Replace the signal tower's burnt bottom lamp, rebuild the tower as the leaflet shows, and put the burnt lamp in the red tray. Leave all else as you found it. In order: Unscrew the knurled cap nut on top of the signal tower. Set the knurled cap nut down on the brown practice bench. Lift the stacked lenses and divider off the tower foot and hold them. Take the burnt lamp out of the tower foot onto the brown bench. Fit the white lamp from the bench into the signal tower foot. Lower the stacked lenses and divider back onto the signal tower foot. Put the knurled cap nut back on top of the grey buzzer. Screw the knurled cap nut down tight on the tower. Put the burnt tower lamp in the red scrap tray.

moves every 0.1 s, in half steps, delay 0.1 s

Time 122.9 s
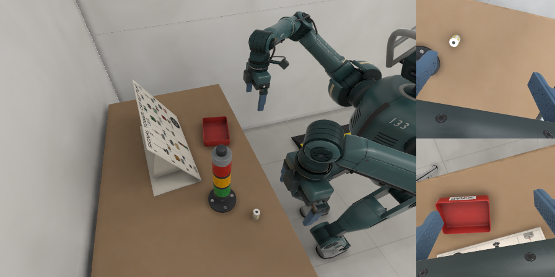C547 R536629419500600500521500402110e582586476 L547629317499600500522500402110e616588289

hold
R500496500 L500496500
R500486500e500486500 L500486500e500486500
R500472500e500470500 L500472500e500470500
R500460500e500460500 L500460500e500460500
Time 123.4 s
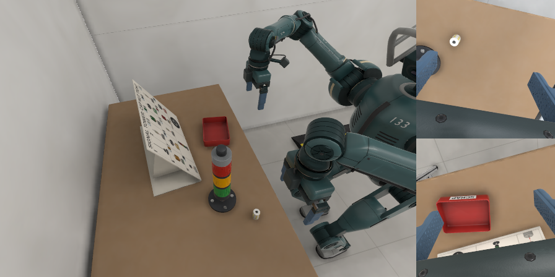C547 R536627419501600500521500402110e582585476 L547627317499600500522500402110e616587289

R500452500e501458498 L500452500e499458502
R500450500e501458498 L500452500e499458502
R500454500e501458498 L500454500e499458502
R500458500e500458500 L500458500e499458502
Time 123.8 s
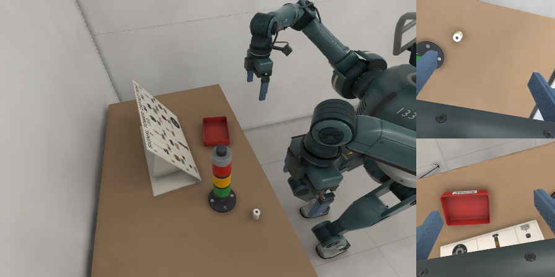C547 R536617419500600500521500402110e582576476 L547617317499600500522500402110e616578290

R500462500e500460500 L500460500e500460500
R500462500e500462500 L500462500e500462500
R500462500e500462500 L500462500e500462500
R500464500e500462500 L500464500e500462500
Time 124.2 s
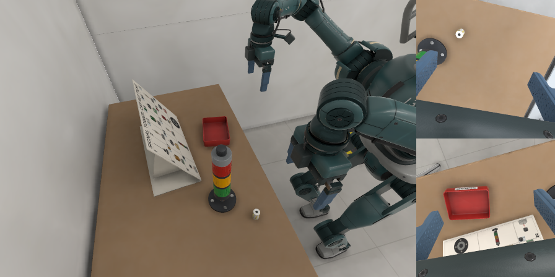C547 R536608419500600500521500402110e582567476 L547608317499600500522500402110e616569290

R500462500e500462500 L500462500e500462500
R500464500e499462502 L500464500e501462498
R500462500e499460502 L500462500e501460498
R500466500e499460502 L500466500e501460498
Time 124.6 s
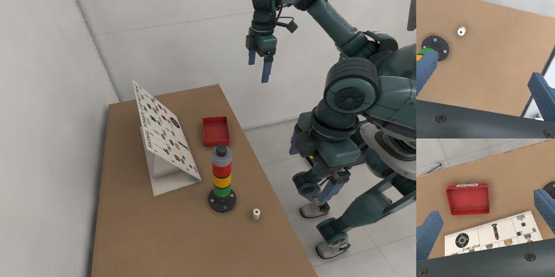C547 R536599419500600500521500402110e582558476 L547599317499600500522500402110e616561290

R500478500e499468504 L500478500e499468496
R500490500
hold
R500500500 L500498500
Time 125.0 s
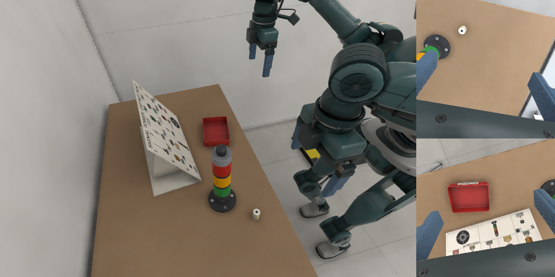C547 R536595419500600501521500402110e582552476 L547596317499600500522500402110e616554289

hold
hold
R503504497500510494475 L500502517500504500460
R509510493501522485500 L498504535500506500460
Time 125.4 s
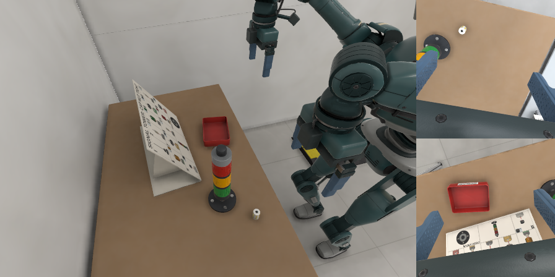C547 R536595419501600500520500402109e582552476 L547595318499600500521500402110e616554289

R513518488500534475500 L499508557500510500460
R518524485501546466500 L499510574500514500460
R521528478497554461500 L499510593500518500460
R524530475492560457500e481522493 L501512606500520500468e471490553
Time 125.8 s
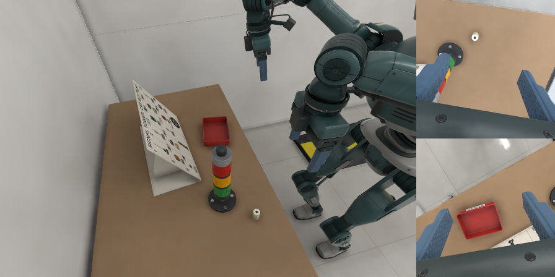C547 R539600415522598498491500400085e579554472 L547597331499600500513500401078e613554293

R523530472486564455500e488526511 L500514613501520498500e470492560
R520528469481564457500e492534529 L500512608500520500500e468498561
R516528466476564460500e499538546 L500512596502518501500e472500556
R516528466471564462500e508544562 L500510578502514501500
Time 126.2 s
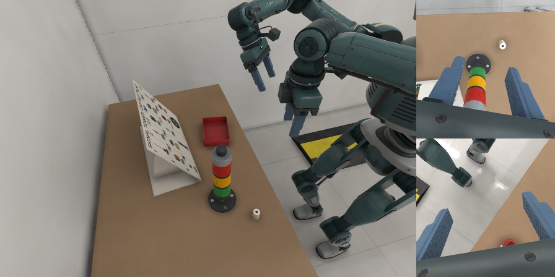C547 R544607409545584471445500416085e575560474 L547600355500600499497499400050e606553306

R514526467465564466500e520546575 L500506559500510500500
R509524467463564472500e529548580 L501504540500508500500
R506524466459564477500e537552581 L500502519
R503522467457564483500
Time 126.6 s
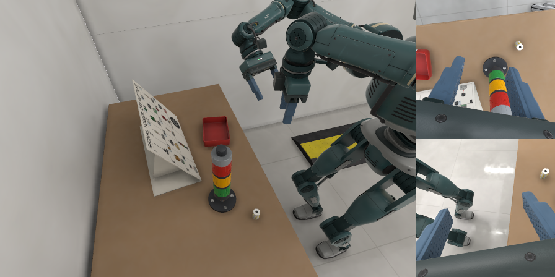C547 R547612401538561430412500452085e579570489 L547602367500600500490500401050e602553315

R503522473460558488500
R501518479464550494500
R499512485473536497500
R499508491483524500500
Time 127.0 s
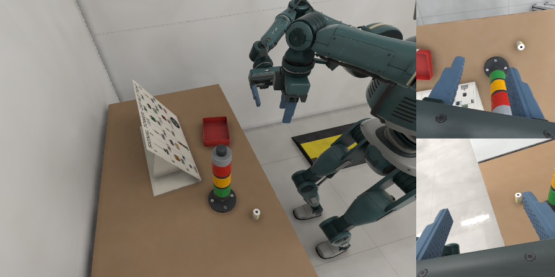C547 R547617396508535407400501491085e588582504 L547602367500600500490500401050e602553315

R501504496491512501500
R502502501497504501500
R500500500
hold
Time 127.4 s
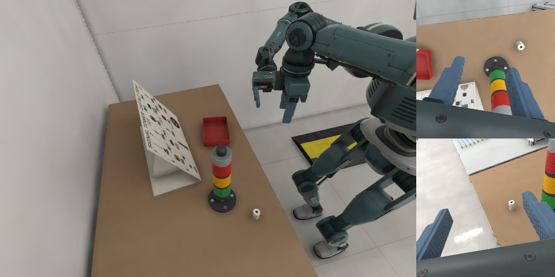C547 R547618395500530405400500500085e590586507 L547602367500600500490500401050e602553315

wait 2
B503500500
B514501501
B528502502
B542503502
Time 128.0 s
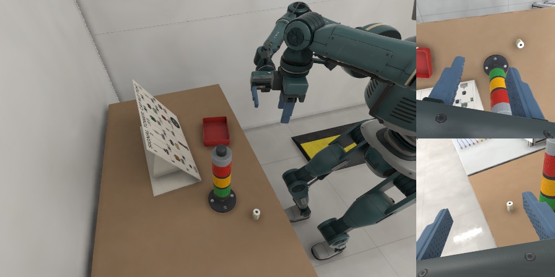C547 R544617394500530404400499499085e588586506 L545601366499600500490500401050e600553314

B551504502
B557504503
B559504503
B556504503
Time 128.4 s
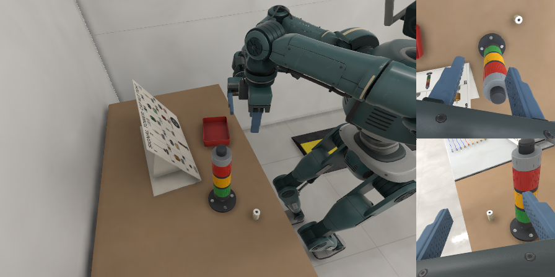C547 R522617386501530405400500498085e567586499 L522602358500600500491500400050e580553308

B549504502
B539503502
B526502501
B511501501
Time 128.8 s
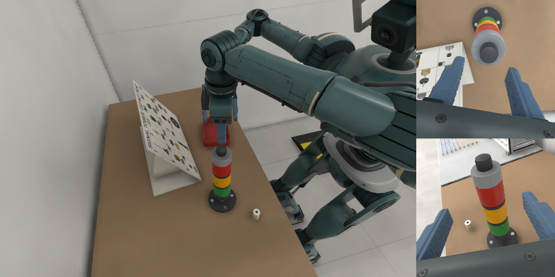C547 R502618379502530405400500498085e545586492 L502602351500600500492500400050e559553300

hold
hold
hold
hold
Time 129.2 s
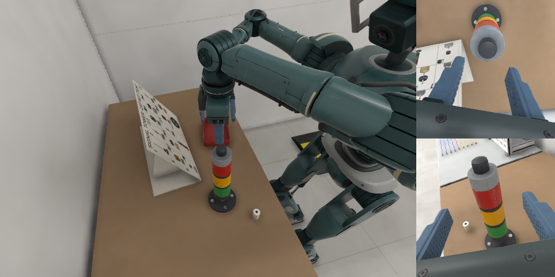C547 R502617378502530405400500498085e542586491 L502601350500600500492500400050e557553300

hold
hold
hold
E489511
E470528
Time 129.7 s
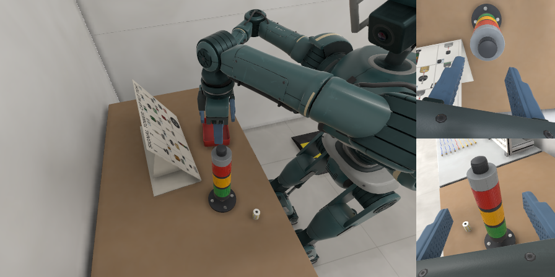C547 R501617378502530405400500498085e542586491 L502602350500600500492500400050e557553300

E455542
E458539
hold
hold
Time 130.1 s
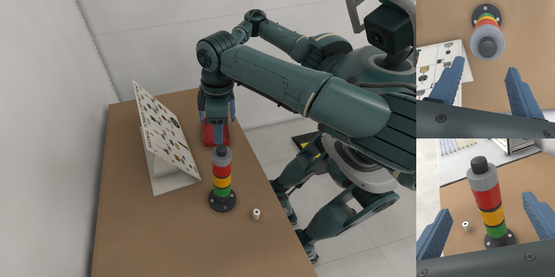C547 R501617378502530405400500498085e542586491 L502602350500600500492500400050e557553300

hold
hold
hold
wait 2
R501502484 L502514500500500500496
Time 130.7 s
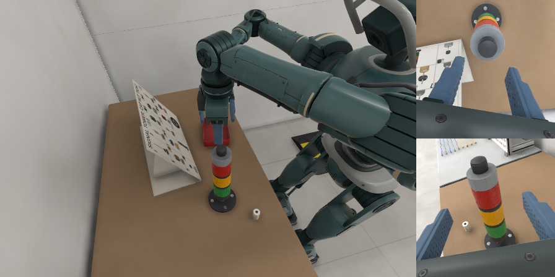C547 R501617378502530405400500498085e542586491 L502602350500600500492500400050e557553299

R501502468 L504530499
R500502453 L505544497
R501502447 L505548497
R500504453 L502546498
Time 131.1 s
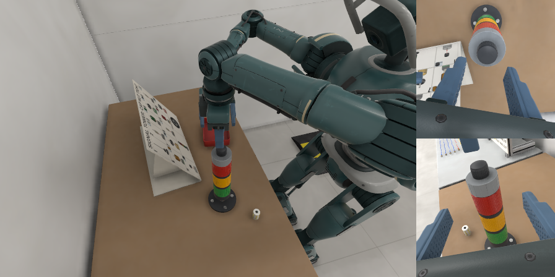C547 R501618372502530405400500497085e538585487 L502607350500600500492500400046e556554298

R500502465 L500542498
R501502482 L500536500
L502528500
L500516500
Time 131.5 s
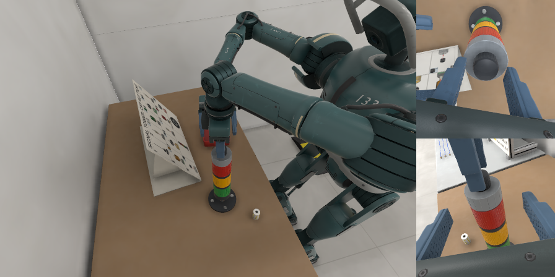C547 R501618364502530405400500498085e533585482 L503617350500600500492500400046e555558296

hold
hold
hold
L502500500500500500473
hold
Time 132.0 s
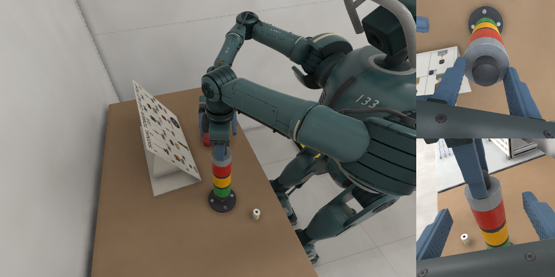C547 R501618364502530405400500498085e533585482 L503619350500600500492500400046e554559295

L500498500
hold
hold
hold
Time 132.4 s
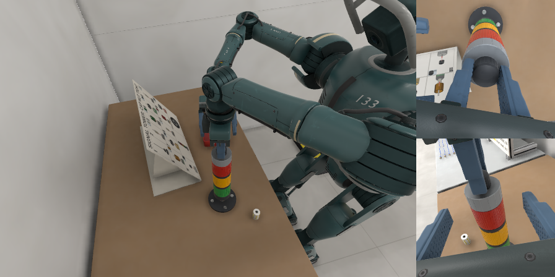C547 R501618364502530405400500498085e533585482 L503619350500600500492500400029e554559295

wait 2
L500498500500494500500e503492505
L500498500500458500500e507484509
L500498500500418500500
L500498502500400500500
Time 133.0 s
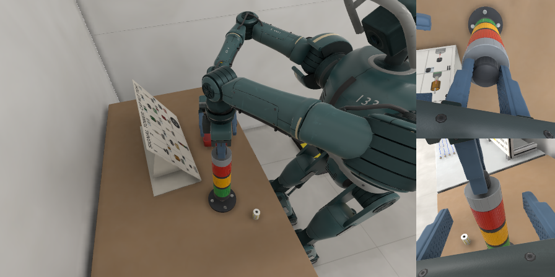C547 R501618364502530405400500498085e533585482 L503619350500600500505500400029e555557296

L500498502500398500500e511476518
L500498502500400500500
L500498502498400500500
L500498502498398500500e512474522
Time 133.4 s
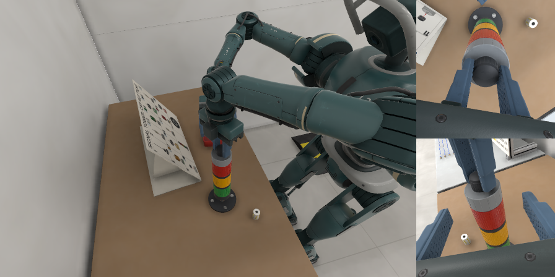C547 R501618364502530405400500498085e533585482 L503619350500600500572500431029e557553299

L500498502498398500500
L500498502498398500500
L500498502500400500500
L500498502500400498500e506488513
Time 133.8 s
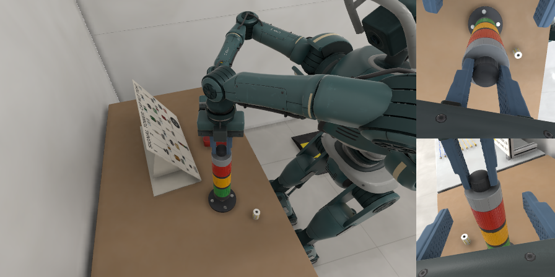C547 R501618364502530405400500498085e533585482 L503619350500600500600500501029e560548303

L500498502500400498500e501498504
L500498502500398500500e498504498
L500498502500398500500
L500498502500398498500e500500502
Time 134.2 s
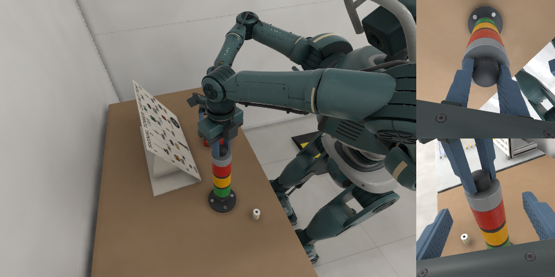C547 R501618364502530405400500498085e533585482 L503619350500600500571500570029e561546305

L500498502500400498500e498502500
L500498502500400500500e498500500
L500498502500398500500e497502495
L500498502500398500500e500500500
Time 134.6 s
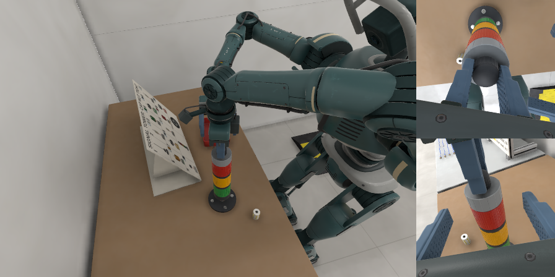C547 R501618364502530405400500498085e533585482 L503619350500600500502500600029e561546305

L500498502500398500500e502500502
L500498502500398500500e498504498
L500498502500398498500e500500502
L500498502500400498500e499498504
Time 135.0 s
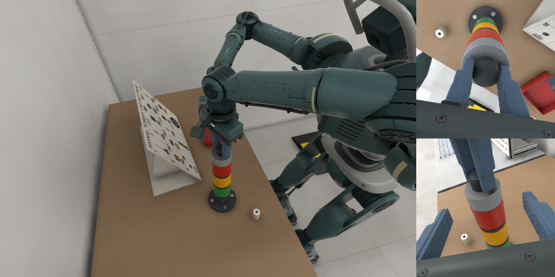C547 R501618364502530405400500498085e533585482 L503619350499600500432499573029e561546305

L500498502498400500500e498502498
L500498502498398500500
L500498502500398498500
L500498502500400498500
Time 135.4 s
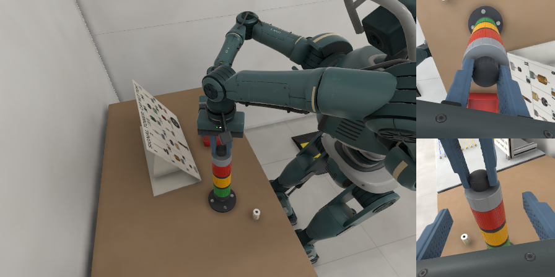C547 R501618364502530405400500498085e533585482 L503619350499600500400499505029e561545306

L500498502500406498500
L500498502500440498500
hold
hold
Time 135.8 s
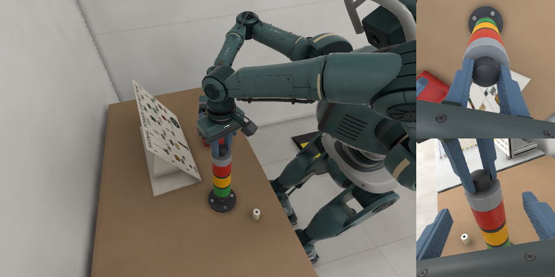C547 R501618364502530405400500498085e533585482 L503619350500600500417500445029e563542311

L500498502500500500500
hold
hold
L500498502500502500512
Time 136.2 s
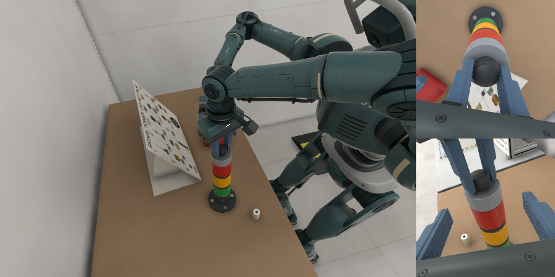C547 R501618364502530405400500498085e533585482 L503619350499600500418500443029e564542311

hold
hold
L500500498
L500500498500508498500
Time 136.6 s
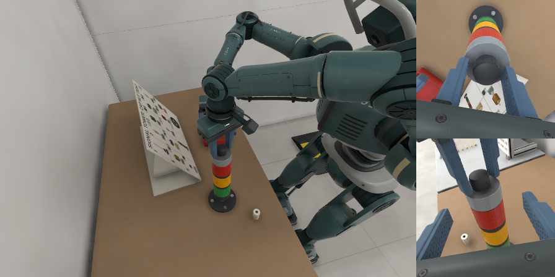C547 R501618364502530404400500498085e533585482 L503618350499600500418499443041e564542311

L500500498500544498500
L500500498500582500500
L500502500500598500500
L502502500500602500500
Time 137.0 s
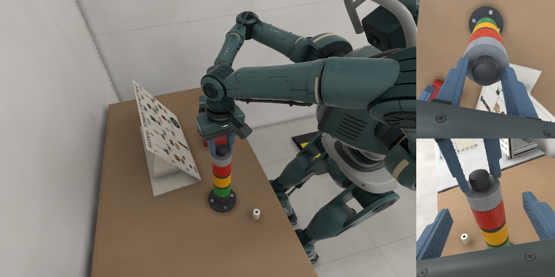C547 R501618364502530404400500498085e533585482 L503618350500600500404500473041e562544308

L500500500502602500500
L500500500502602500500
L500500500500600500500
L500500500500600500500
